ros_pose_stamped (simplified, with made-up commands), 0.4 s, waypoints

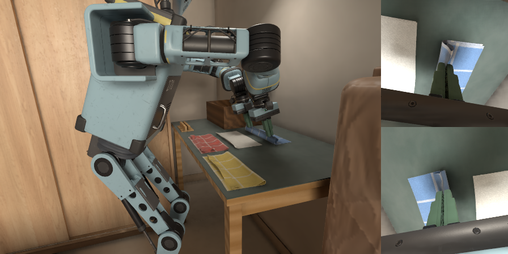R 496 62 821, 26 -1 -96, -91 -34 -25, 2. L 440 216 823, 26 -2 -97, 91 33 24, 2. Base. Camera 270 -787 1073, -12 96 -24, 99 11 -6
right_pose: {position: {x: 0.4959, y: 0.0616, z: 0.8215}, orientation: {x: -0.810, y: 0.571, z: -0.111, w: 0.074}}
right_gripper: {position: 0.0017}
left_pose: {position: {x: 0.4399, y: 0.2162, z: 0.8227}, orientation: {x: 0.573, y: 0.809, z: 0.068, w: 0.112}}
left_gripper: {position: 0.0017}
base: {forward: 0.0000, left: 0.0000, turn_left: 0.000}

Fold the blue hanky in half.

right_pose: {position: {x: 0.4805, y: 0.0550, z: 0.8074}, orientation: {x: -0.810, y: 0.571, z: -0.114, w: 0.070}}
right_gripper: {position: 0.0000}
left_pose: {position: {x: 0.4244, y: 0.2105, z: 0.8086}, orientation: {x: 0.573, y: 0.809, z: 0.069, w: 0.112}}
left_gripper: {position: 0.0000}
base: {forward: 0.0000, left: 0.0002, turn_left: 0.000}
